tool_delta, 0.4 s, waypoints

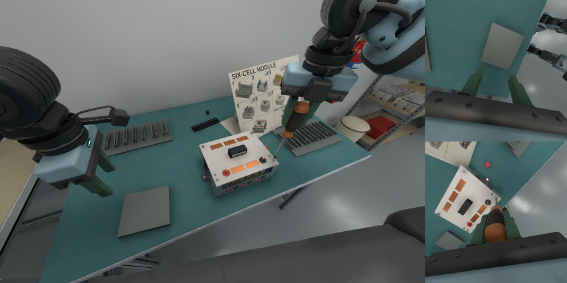R 201 220 277, 1 100 0, 96 -1 -27, 29. L -232 284 152, 0 100 -1, 35 -1 -94, 52. Base. Head -9 47. Camera 477, 0 73 68, 100 0 0

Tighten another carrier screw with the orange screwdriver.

R500499499500500466471 L500500501 B500500500
